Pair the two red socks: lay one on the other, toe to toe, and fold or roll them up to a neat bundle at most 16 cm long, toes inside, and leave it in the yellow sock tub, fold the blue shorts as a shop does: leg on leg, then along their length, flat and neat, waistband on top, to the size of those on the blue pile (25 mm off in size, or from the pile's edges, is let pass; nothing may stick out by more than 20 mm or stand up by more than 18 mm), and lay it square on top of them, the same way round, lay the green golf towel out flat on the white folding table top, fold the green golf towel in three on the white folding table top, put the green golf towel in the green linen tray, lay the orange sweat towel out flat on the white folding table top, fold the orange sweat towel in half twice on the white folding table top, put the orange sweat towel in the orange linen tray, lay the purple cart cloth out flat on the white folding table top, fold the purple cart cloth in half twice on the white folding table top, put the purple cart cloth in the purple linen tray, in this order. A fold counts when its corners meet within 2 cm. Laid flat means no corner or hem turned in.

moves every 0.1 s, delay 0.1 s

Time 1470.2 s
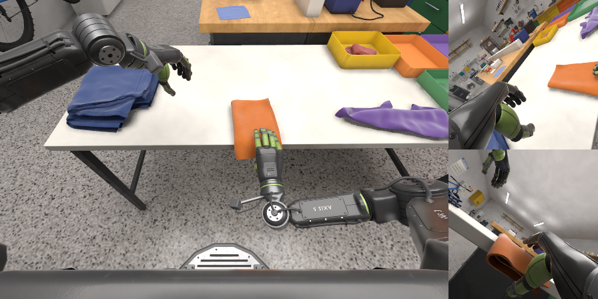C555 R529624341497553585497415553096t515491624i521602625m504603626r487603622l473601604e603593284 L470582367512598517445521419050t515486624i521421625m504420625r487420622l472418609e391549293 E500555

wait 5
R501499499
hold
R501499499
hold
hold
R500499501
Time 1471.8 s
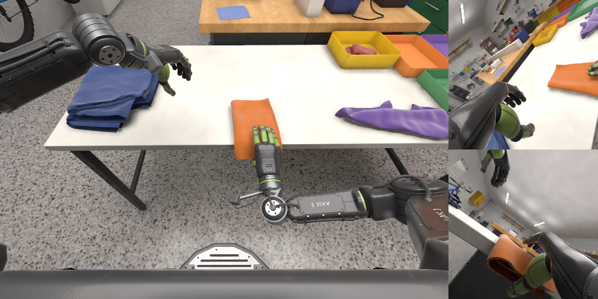C555 R529624344496553585497415553096t515491624i521602625m504603626r487603621l473601604e603593285 L470582367512598517445521419050t515486624i521421625m504420625r487420622l472418609e391549293 E500555

R499499509
R500499508
R500499505e497497505
R500499503
hold
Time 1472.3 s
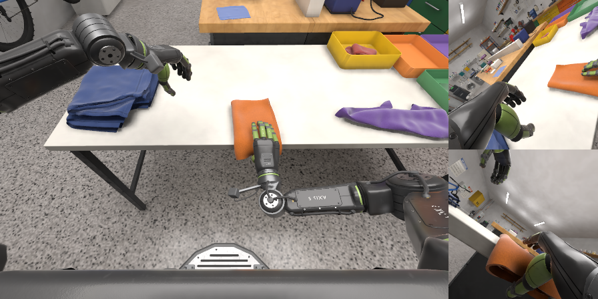C555 R528625349496553585497415553096t515491624i521602625m504603626r487603621l473601604e602592287 L470582367512598517445521419050t515486624i521421625m504420625r487420622l472418609e391549293 E500555

hold
R500499499
hold
Rt500502501m500501500r500497500l500499500
Rt500507502i500499500m500499500r500495500l500498501
R500498497t500506501i500498500m500496500l500498501
R501497495t500504500i500498500r500497500l499500500
R502497495i500495499m500491500r500495500l499497502
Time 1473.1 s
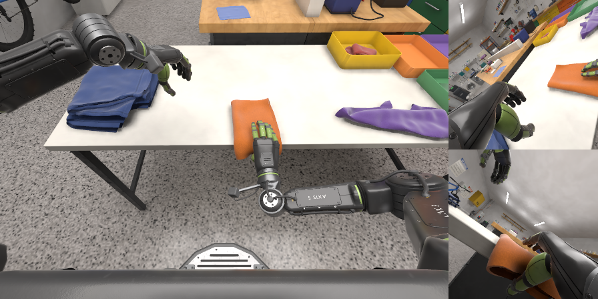C555 R528625349496553585497415553090t515496625i521599626m504603626r487599621l473597606e601592287 L470582367512598517445521419050t515486624i521421625m504420625r487420622l472418609e391549293 E500555

R501497494t500501499i500496498m500496499r500495500
R501496493t500508500m500491500r500494500l500496502
R501496493t500504500i500495499m500495500r500494500l500498501
R501496492t500509500i500495500m500489500r500494500l500491502
R501496491t500509500i500494500m500495500r500494500l500495501
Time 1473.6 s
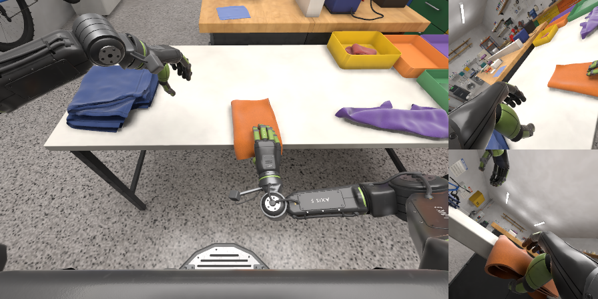C555 R529623346496553585497415553075t515502625i521592625m504592625r487592621l472593608e603592286 L470582367512598517445521419050t515486624i521421625m504420625r487420622l472418609e391549293 E500555

R500496491t500511500i500490500m500490500r500490500l500494501
R500496492t500509500i500495500m500495500r500495500l500496500
R500496494t500507500i500490500m500490500r500490500l500489500
R500496496t500501500i500499500m500499500r500494500l500493500
R500496496t500505500i500496500m500498500r500493500l500495500
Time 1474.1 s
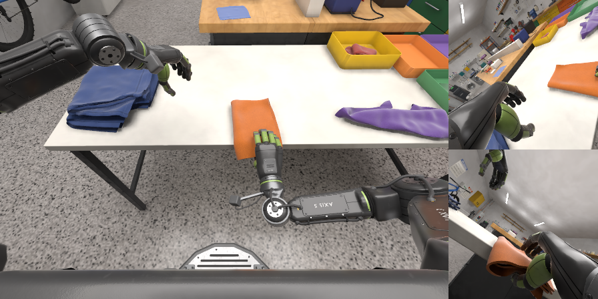C555 R529622342496553585497415553052t515514625i521581625m504581625r487581621l472582610e604592285 L470582367512598517445521419050t515486624i521421625m504420625r487420622l472418609e391549293 E500555

R501496497t500508500i500495500m500495500r500495500l500496500
R501497498t500510500i500490500m500489500r500495500
R500498499t500503499i500497500m500498500l500497500
Rt500503500i500496500m500496500r500496500l500496500
Rt500503500r500494500l500494500
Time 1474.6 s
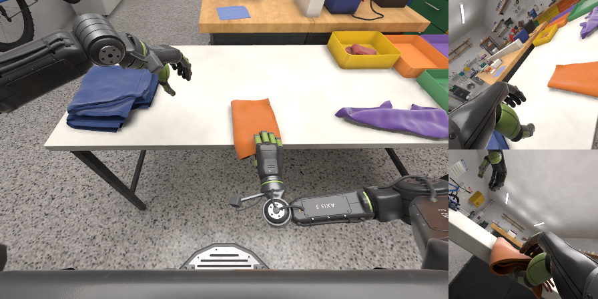C555 R529620341496553585497415553034t515523625i521571625m504571625r487572621l472574609e604592284 L470582367512598517445521419050t515486624i521421625m504420625r487420622l472418609e391549293 E500555

Rt500508499i500496499m500496499
R500498499t500505500i500495500m500495500r500495500l500495500
Rt500504500m500495500
hold
Ri500499500m500499500r500497500l501497500
